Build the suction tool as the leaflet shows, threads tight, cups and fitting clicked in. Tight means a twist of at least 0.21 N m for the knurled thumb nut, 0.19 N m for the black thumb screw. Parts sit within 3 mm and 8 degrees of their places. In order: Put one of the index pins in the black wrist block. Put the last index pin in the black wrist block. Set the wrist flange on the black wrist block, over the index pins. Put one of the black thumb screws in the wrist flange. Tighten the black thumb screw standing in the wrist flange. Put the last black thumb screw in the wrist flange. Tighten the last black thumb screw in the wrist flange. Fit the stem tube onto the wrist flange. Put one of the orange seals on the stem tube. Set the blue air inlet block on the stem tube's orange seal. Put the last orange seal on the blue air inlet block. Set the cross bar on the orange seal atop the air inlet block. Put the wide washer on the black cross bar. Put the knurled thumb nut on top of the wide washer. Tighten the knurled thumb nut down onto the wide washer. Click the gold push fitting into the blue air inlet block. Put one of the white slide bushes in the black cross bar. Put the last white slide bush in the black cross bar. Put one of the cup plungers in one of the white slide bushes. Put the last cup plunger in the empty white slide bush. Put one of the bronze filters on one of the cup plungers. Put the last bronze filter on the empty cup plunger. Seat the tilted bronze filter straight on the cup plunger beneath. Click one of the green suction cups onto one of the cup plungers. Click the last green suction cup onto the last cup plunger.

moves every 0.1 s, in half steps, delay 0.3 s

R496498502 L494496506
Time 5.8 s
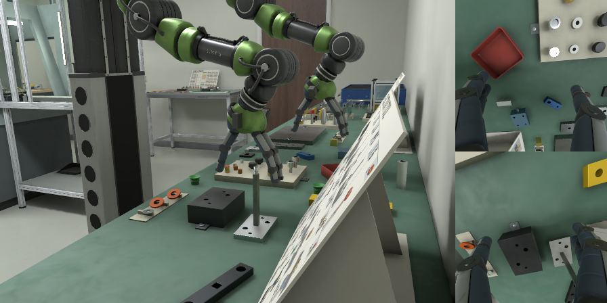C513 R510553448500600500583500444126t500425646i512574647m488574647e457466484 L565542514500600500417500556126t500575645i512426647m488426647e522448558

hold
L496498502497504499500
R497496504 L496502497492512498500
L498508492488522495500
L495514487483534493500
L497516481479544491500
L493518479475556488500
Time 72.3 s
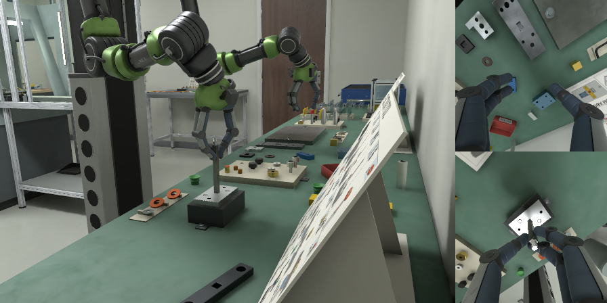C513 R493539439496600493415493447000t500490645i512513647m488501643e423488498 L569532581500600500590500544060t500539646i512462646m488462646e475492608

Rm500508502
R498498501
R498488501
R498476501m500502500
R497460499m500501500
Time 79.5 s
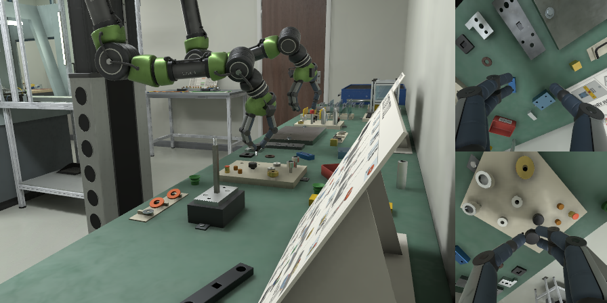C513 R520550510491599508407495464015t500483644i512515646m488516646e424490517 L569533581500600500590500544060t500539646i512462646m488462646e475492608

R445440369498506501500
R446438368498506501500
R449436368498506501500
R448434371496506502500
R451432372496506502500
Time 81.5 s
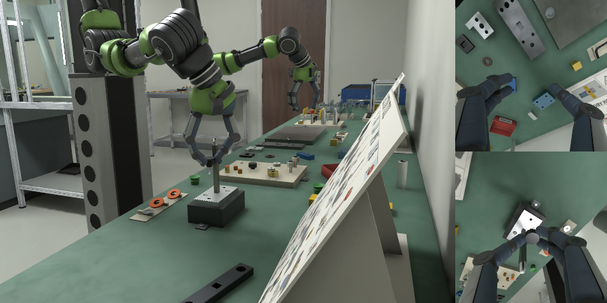C513 R491541429491599507403493476015t500483644i512515646m488515646e426484489 L569532581500600500590500544060t500539646i512462646m488462646e475492608

hold
hold
hold
hold
R495502503499500498500
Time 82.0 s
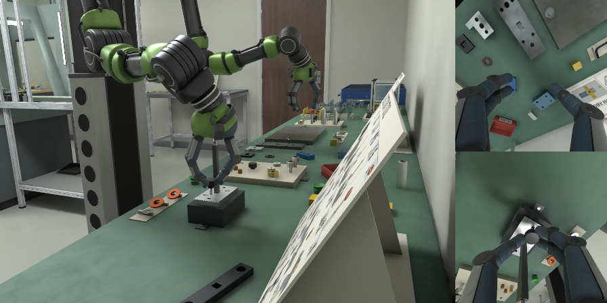C513 R491550429492599507403493476015t500483645i512515646m488515646e426484489 L569532581500600500590500544060t500539646i512462646m488462646e475492608

R493506504
R492506502
hold
R496504502
R498504501
R498506501
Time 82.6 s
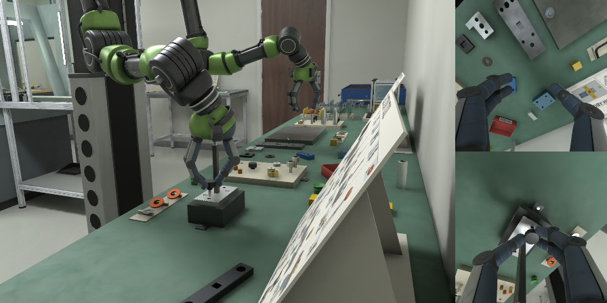C513 R490551429492599506403494476015t500483645i512515646m488515646e426485490 L569532581500600500590500544060t500539646i512462646m488462646e475492608

R498506501
hold
R496504502
hold
R499502503
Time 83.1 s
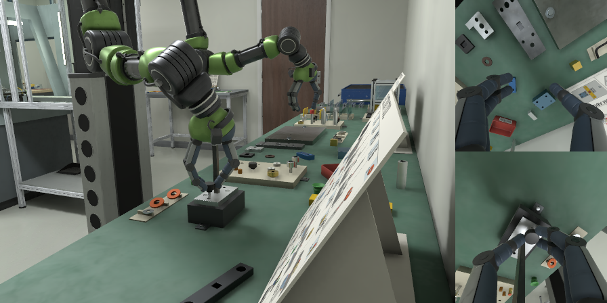C513 R490552429492599506403494476015t500483645i512515646m488515646e426484490 L569532581500600500590500544060t500539646i512462646m488462646e475492608

R499500503
hold
hold
R499506503
R499512503500506500500
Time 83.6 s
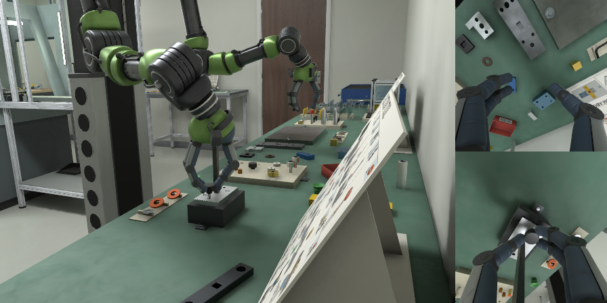C513 R490553429492599506403494476015t500483645i512515646m488515646e426485490 L569532581500600500590500544060t500539646i512462646m488462646e475492608

R498512501500536500500
R497508499500570500500
R497504499499598498500
R498500501499612498500
R498500501499616498500
R499500503499612498500t500510497i500491497m500492497
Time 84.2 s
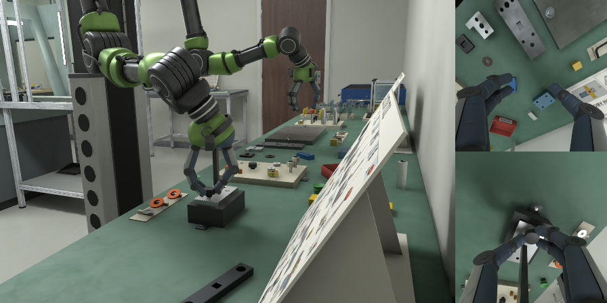C513 R490555429493599508401494490014t500484644i512515646m488514646e425485491 L569532581500600500590500544060t500539646i512462646m488462646e475492608

R499500503499582498500t500503499i500497499m500497499
Rt500499500i500501500m500501500
R499500503t500498500i500502500m500502500
R499500503498498501500t500497500i500503500m500503500
R498500501500458500500t500496500i500504500m500504500
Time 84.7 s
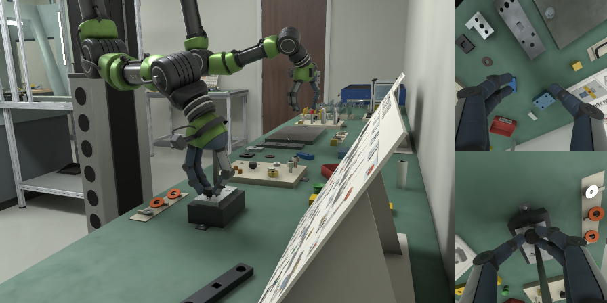C513 R490555429501599510421494562016t500482645i512516647m488515646e420489499 L569532581500600500590500544060t500539646i512462646m488462646e475492608

R498498501500414500500
R498498501502380499500t500499500i500503500m500504500
R501498502504362498500t500499500i500502500
R503498501504354498500
R505496502505360497500t500503501i500495500m500496500
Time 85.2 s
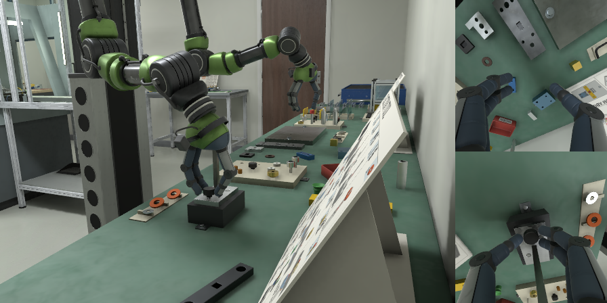C513 R490555429498599510410493543025t500478645i512520647m488520647e421488499 L569532581500600500590500544060t500539646i512462646m488462646e475492608

R504496503504398495500
R501496502503442496500t500504500i500495500m500495500
Ri500498499m500498499
R496496502500500500500t500507497i500495498m500496498
R498498501500542500500t500511495i500491496m500492497
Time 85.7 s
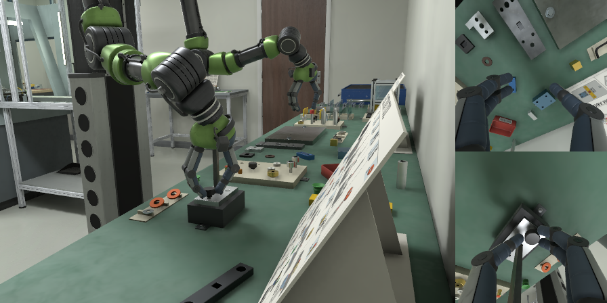C513 R490555429491599507409494459021t500480646i512518647m488518647e428483487 L569532581500600500590500544060t500539646i512462646m488462646e475492608

R497498499500586500500t500510496i500492497m500493498
R496498497500620500500i500492498
R496496497500638500500t500509497i500492498
R495496498499644498500t500511496i500492497m500493498
R496498500499640498500t500509497i500493498m500494498
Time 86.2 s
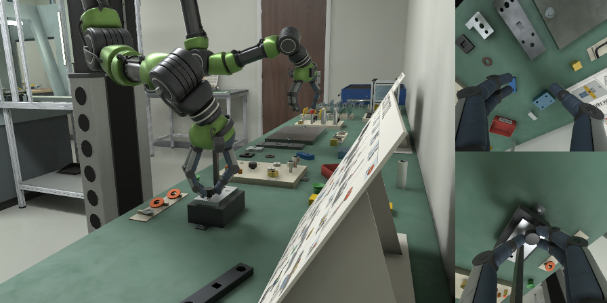C513 R490555429492599509403494479016t500483644i512516646m488516645e427483488 L569532581500600500590500544060t500539646i512462646m488462646e475492608

R497498499498602496500t500503499i500498499m500498499
R498498501496552497500t500499500i500501500m500501500
R499498503497482499500t500498500i500503500m500503500
R499498503498422501500t500497500i500504500m500504500
R501498502500382500500
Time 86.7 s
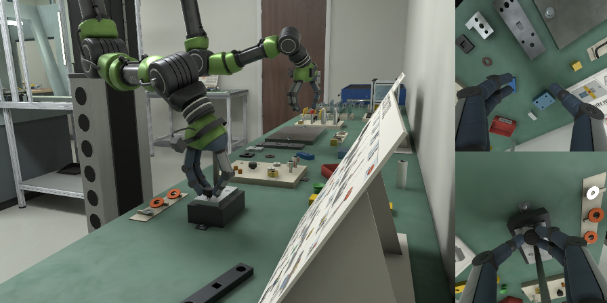C513 R490555429502599513420494560017t500482645i512516646m488516646e420488498 L569532581500600500590500544060t500539646i512462646m488462646e475492608

R503498501500362500500
R504496503501354497500
R504494503501360497500t500503501i500497501m500498501
R502494504503396496500i500496501m500497501
Rt500504500i500496500
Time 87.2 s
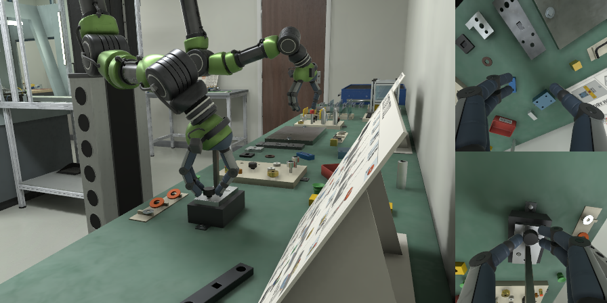C513 R489556429494599511401493507024t500478645i512520646m488520646e423487494 L569532581500600500590500544060t500539646i512462646m488462646e475492608

Rt500502499
R496498502500502500500t500507497i500494497m500495498
R498498501500544500500t500508497i500493497m500494498
R497500499500586500500t500508497i500493497
R496498497500620500500t500510497i500492498m500494498
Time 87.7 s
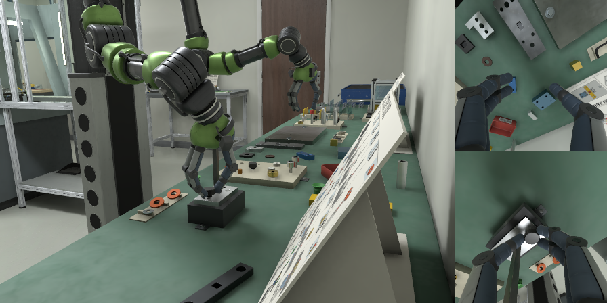C513 R490555429490599507411495454019t500481645i512517647m488517647e429482485 L569532581500600500590500544060t500539646i512462646m488462646e475492608

R495498498499638498500
R495498498499644498500t500511496i500491497m500494498
R497500499497640499500t500509497i500493498m500495498
R497500499496602497500t500503499i500498499m500499499
R499500498496552497500t500499500i500501500m500501500
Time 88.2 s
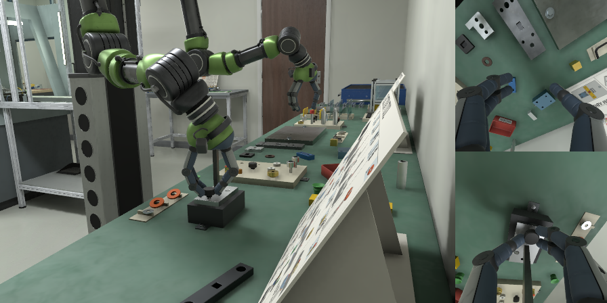C513 R490555429495599512402493516015t500482645i512515646m488515646e424486492 L569532581500600500590500545060t500539646i512462646m488462646e475492608

R498500501499480498500t500498500i500502500m500502500
R501500502500422500500t500497500i500504500m500503500
R501500502500380500500t500497500i500504500m500504500
R502500504500362500500
R504498503501354497500t500498500
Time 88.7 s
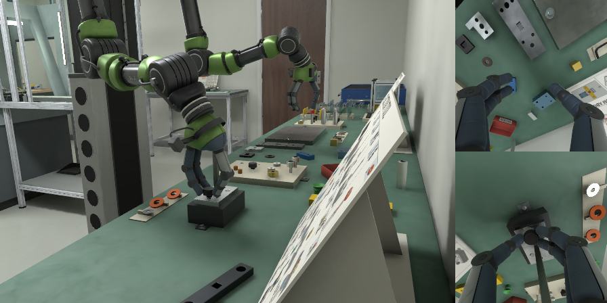C513 R489555429501599512418494556019t500480645i512517646m488517646e420489499 L569532581500600500590500544060t500539646i512462646m488462646e475492608

R504496503501360497500t500503500i500496500m500497500
R501494502501398497500m500497500
R501494502501442497500
R499494503t500504500m500498500
R499496503502500499500t500504499i500496499m500498500
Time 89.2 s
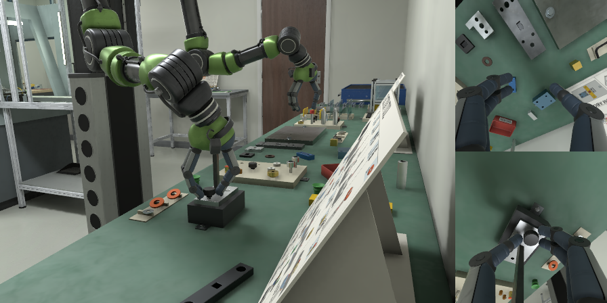C513 R489556429491599508405493469023t500479645i512518646m488519646e426484488 L569532581500600500590500544060t500539646i512462646m488462646e475492608

R498496501500542500500t500509497i500492497m500494498
R497498499500586500500t500509496i500491497m500493498
R497498499500622500500t500510496i500490496m500492497
R495496498499638498500t500510496i500491497m500493498
R496496500499644498500t500512496i500490497m500492498
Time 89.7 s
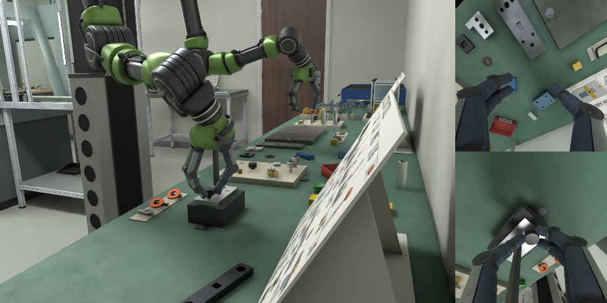C513 R490556429491599508407494464016t500482645i512516646m488516646e428482486 L569532581500600500590500544060t500539646i512462646m488462646e475492608

R496496500498640496500t500510496i500492497m500494498
R497496499498602496500t500504499i500498499m500498499
R498496501496552497500t500499500i500501500m500501500
R498498501497480499500t500498500i500503500m500503500
R500498500498422501500t500497500i500504500m500504500
